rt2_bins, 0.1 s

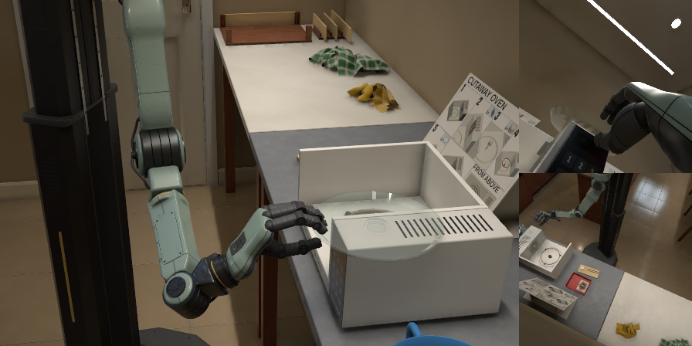R 545 -301 155, 90 43 -8, 7 3 100, 30, tips 20 31 149, 27 80 150, 5 80 150, -16 81 146. Base. Camera 756 -1355 821, -25 85 -45, 96 29 0

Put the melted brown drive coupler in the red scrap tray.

0 119 126 130 125 130 129 162 128 126 128 128 130 128 128 130 128 128 130 128 128 128 128
